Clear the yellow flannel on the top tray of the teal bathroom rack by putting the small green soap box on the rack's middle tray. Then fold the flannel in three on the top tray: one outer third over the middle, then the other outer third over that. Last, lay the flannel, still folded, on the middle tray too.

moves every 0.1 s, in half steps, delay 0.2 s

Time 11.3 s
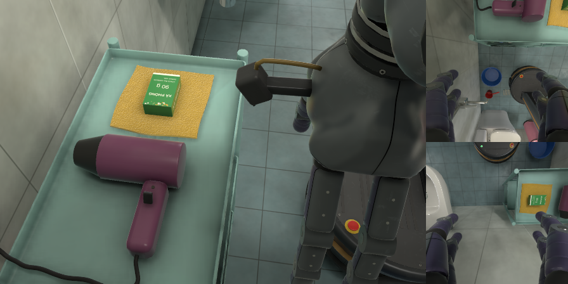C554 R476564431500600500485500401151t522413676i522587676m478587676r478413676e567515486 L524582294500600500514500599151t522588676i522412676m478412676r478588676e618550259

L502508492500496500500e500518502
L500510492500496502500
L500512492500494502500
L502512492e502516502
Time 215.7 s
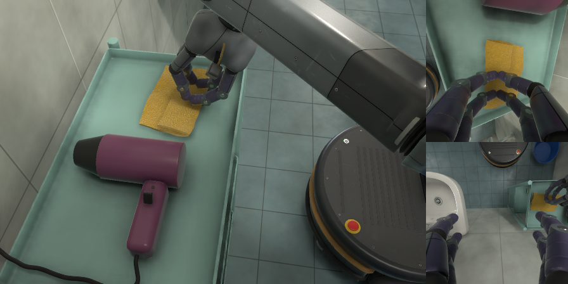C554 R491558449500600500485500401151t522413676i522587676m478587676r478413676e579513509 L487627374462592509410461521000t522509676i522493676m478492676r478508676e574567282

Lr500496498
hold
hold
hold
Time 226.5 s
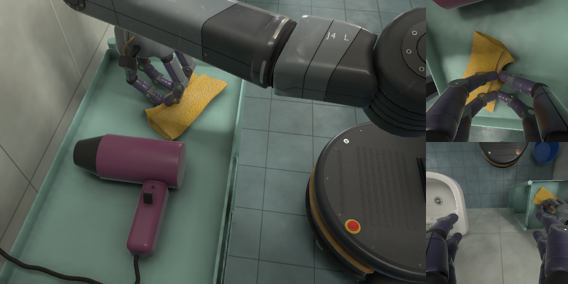C554 R491558449500600500485500401151t522413676i522587676m478587676r478413676e579513509 L474633377517598494406518529000t522512674i522493672m478495671r478508672e549567319

hold
hold
hold
hold
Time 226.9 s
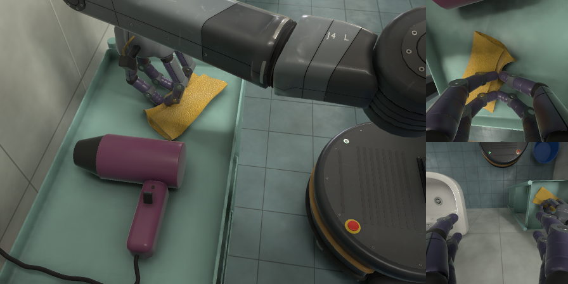C554 R491558449500600500485500401151t522413676i522587676m478587676r478413676e579513509 L474633377517598494406518529000t522512674i522493672m478495671r478508672e549567319

hold
hold
hold
hold
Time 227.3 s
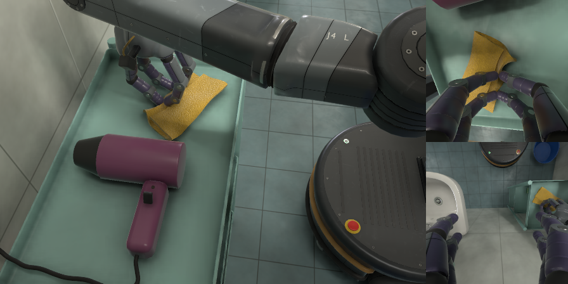C554 R491558449500600500485500401151t522413676i522587676m478587676r478413676e579513509 L474633377517598494406518529000t522512674i522493672m478495671r478508672e549567319

hold
hold
hold
hold
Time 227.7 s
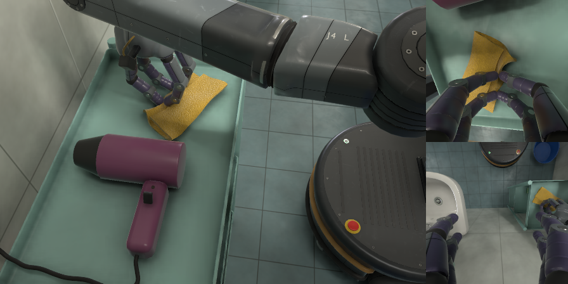C554 R491558449500600500485500401151t522413676i522587676m478587676r478413676e579513509 L474633377517598494406518529000t522512674i522493672m478495671r478508672e549567319

hold
hold
hold
hold
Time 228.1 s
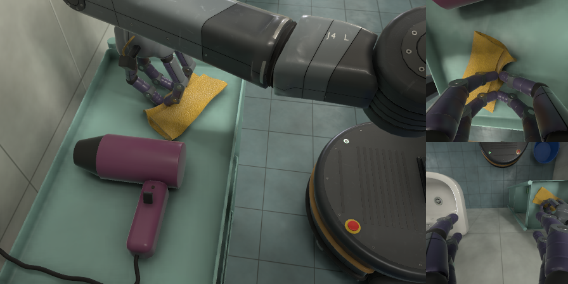C554 R491558449500600500485500401151t522413676i522587676m478587676r478413676e579513509 L474633377517598494406518529000t522512674i522493672m478495671r478508672e549567319

hold
hold
hold
hold
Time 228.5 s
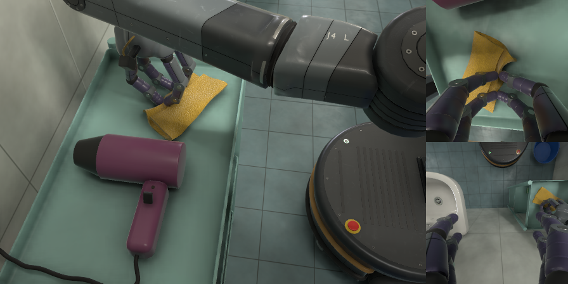C554 R491558449500600500485500401151t522413676i522587676m478587676r478413676e579513509 L474633377517598494406518529000t522512674i522493672m478495671r478508672e549567319

hold
hold
hold
hold
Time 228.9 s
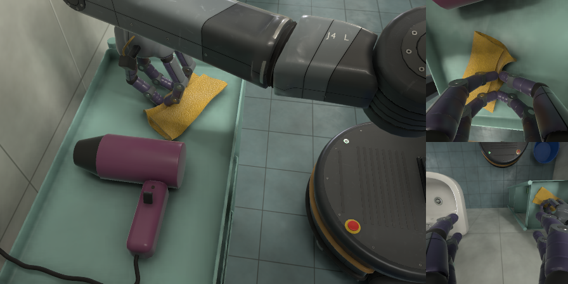C554 R491558449500600500485500401151t522413676i522587676m478587676r478413676e579513509 L474633377517598494406518529000t522512674i522493672m478495671r478508672e549567319

hold
hold
hold
hold
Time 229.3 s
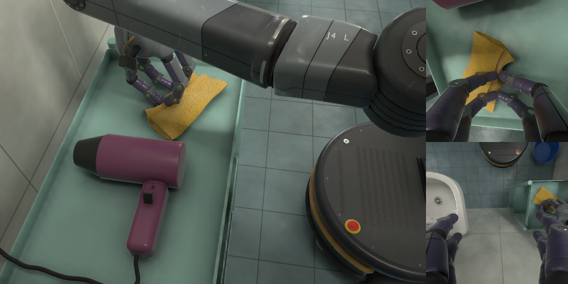C554 R491558449500600500485500401151t522413676i522587676m478587676r478413676e579513509 L474633377517598494406518529000t522512674i522493672m478495671r478508672e549567319

hold
hold
hold
hold
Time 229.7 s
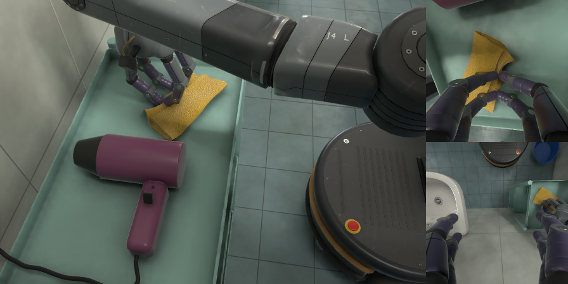C554 R491558449500600500485500401151t522413676i522587676m478587676r478413676e579513509 L474633377517598494406518529000t522512674i522493672m478495671r478508672e549567319

hold
hold
hold
hold
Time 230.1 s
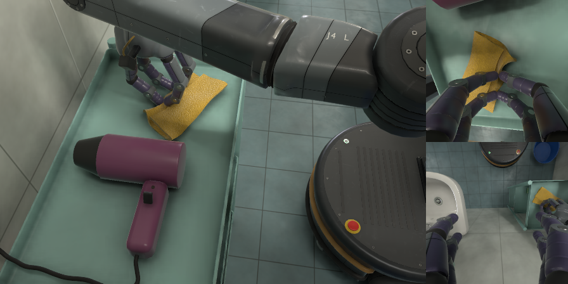C554 R491558449500600500485500401151t522413676i522587676m478587676r478413676e579513509 L474633377517598494406518529000t522512674i522493672m478495671r478508672e549567319

hold
hold
hold
hold
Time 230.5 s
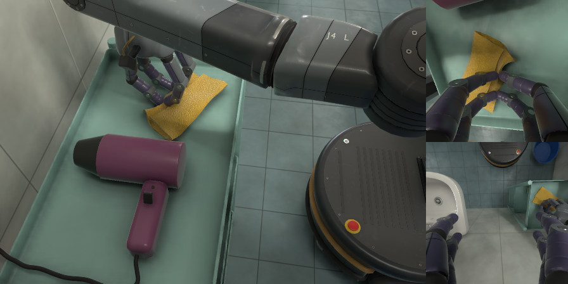C554 R491558449500600500485500401151t522413676i522587676m478587676r478413676e579513509 L474633377517598494406518529000t522512674i522493672m478495671r478508672e549567319

hold
hold
hold
L498504498502496500500
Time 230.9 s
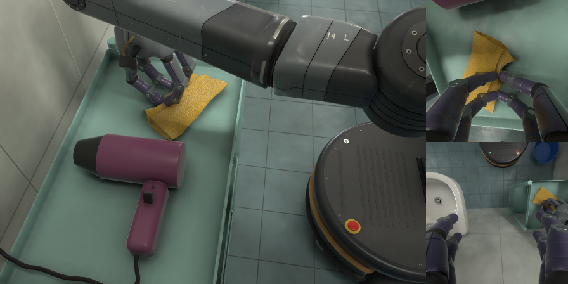C554 R491558449500600500485500401151t522413676i522587676m478587676r478413676e579513509 L474633377517598494406518529000t522512674i522493672m478495671r478508672e549567319

L492504498502490500500
L486504496500484500500
L480504494500478500500
L476504493500474500500
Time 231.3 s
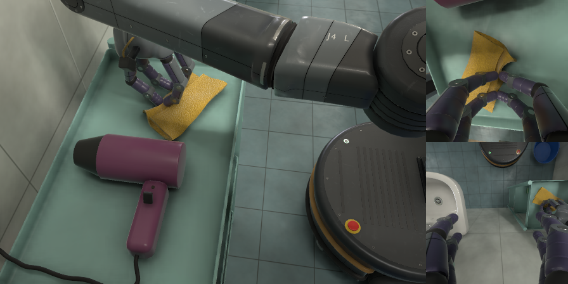C554 R491558449500600500485500401151t522413676i522587676m478587676r478413676e579513509 L474633377517598495405518526000t522512674i522493672m478495671r478508672e549567319

L476504493500474500500
L476504493500474500500
L476502495502474500500
L476502495502476502500
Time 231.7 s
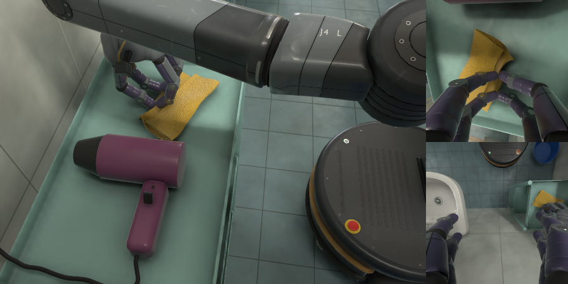C554 R491558449500600500485500401151t522413676i522587676m478587676r478413676e579513509 L469633376518598498402518509000t522512674i522493672m478495671r478508672e548567322

L478502492500476502500
L484502494500482500500
L488502496500488500500t501482492i500525487m500522489r500477488
L492500496t501483492i500523488m500520489r500479489
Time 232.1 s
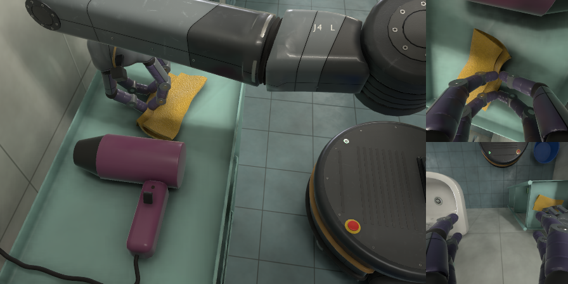C554 R491558449500600500485500401151t522413676i522587676m478587676r478413676e579513509 L464633374518598502402518490000t522512674i522493672m478495671r478508672e547566325

L492498498t500486494i500519491m500516492r500482492
L494498498t500490496i500513494m500510495r500488495
L494496498t500492497i500510496m500507497r500491497
L494494500t500495498i500506498m500503499r500495498
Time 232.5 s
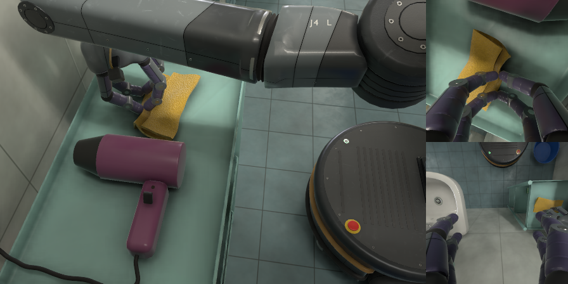C554 R491558449500600500485500401151t522413676i522587676m478587676r478413676e579513509 L462633374518598502403518485000t522512674i522493673m478495672r478508672e546565327

L494494500t500502500i500496501m500494502r500504501
L496490500500500504500t500507501i500488502m500486503r500512502
L496486500500502506500i500488502m500488503r500510502
L498482500500504506500t501509501i500486502m500487502r500512502
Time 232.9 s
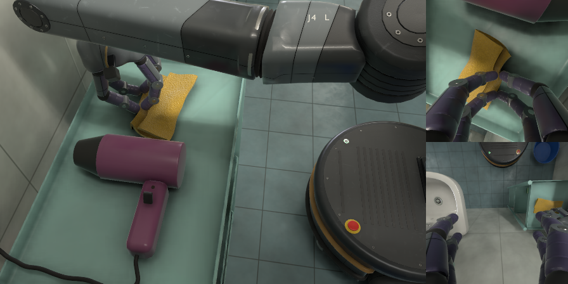C554 R491558449500600500485500401151t522413676i522587676m478587676r478413676e579513509 L461632373518598502403518485002t522513675i522492673m478492673r478509673e546564328

L498482500500506504500t500505501i500493501m500494501r500506501
L498488502498514504500t500505501i500494501m500493501r500507501
L500494508498522504500t500504500i500496500
L502496510500526504500t500504500i500495500m500495500r500505500
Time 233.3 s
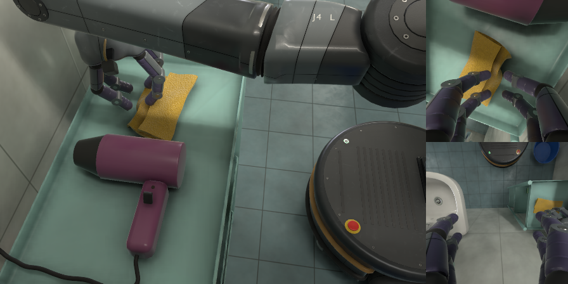C554 R491558449500600500485500401151t522413676i522587676m478587676r478413676e579513509 L460629373514599502402514488026t522523676i522478676m478478676r478521675e546563325

L502494510500528502500i500497500
L504494508500526502500t500504500i500496500m500496500r500505500
L504496510502526504500i500496500m500496500
L504496508502526504500t500504500i500496500m500496500r500504500
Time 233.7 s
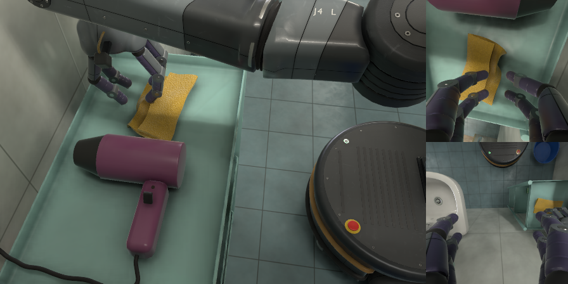C554 R491558449500600500485500401151t522413676i522587676m478587676r478413676e579513509 L460628375512599499401512506035t522527676i522473676m478473676r478527676e546562325

L504494508500524502500i500497500m500497500r500503500
L502496504500514502500
hold
L500500500500500500500
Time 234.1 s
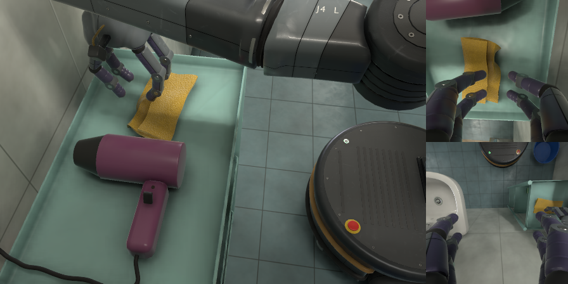C554 R491558449500600500485500401151t522413676i522587676m478587676r478413676e579513509 L461627377509600498404509525043t522531676i522469676m478469676r478531676e546562324

hold
hold
hold
hold
